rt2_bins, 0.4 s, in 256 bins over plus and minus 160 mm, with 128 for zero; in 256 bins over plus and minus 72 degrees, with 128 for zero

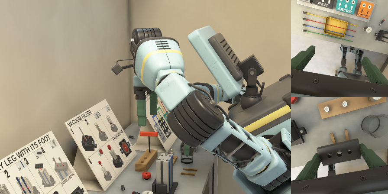R 387 -277 107, 1 0 -100, -1 -100 0, 90. L 411 263 386, 0 0 -100, 0 -100 0, 110. Base. Camera 110 1341 679, 27 -94 -21, -96 -27 -2

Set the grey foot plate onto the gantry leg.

0 141 165 179 128 128 128 70 128 128 128 128 128 128 0 128 128 128
